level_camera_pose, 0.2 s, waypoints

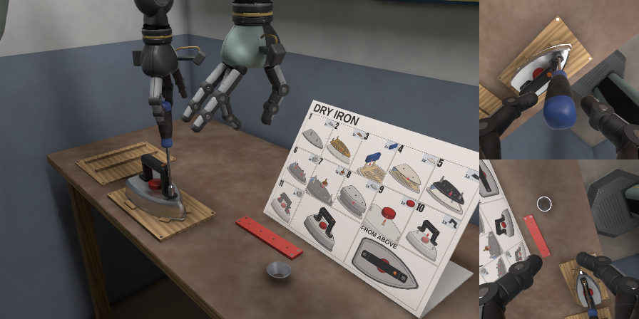R 18 218 618, 0 100 0, -91 0 -42, 36, tips 0 -28 145, 23 102 130, 0 26 146, -23 102 129. L -166 279 832, 0 100 0, -9 0 -100, 46, tips 0 33 145, 23 -102 130, 0 -31 147, -23 -102 130. Base. Camera 550, 0 43 90, 100 1 0
R505555405500600500409500458036t500500500i500500500m500500500r500500500 L459570458500600500491500400046t500500500i500500500m500500500r500500500 B500500500

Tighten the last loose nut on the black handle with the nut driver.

Rt500499500i500501500r500501499 L458570458500600500538500407046r500499499
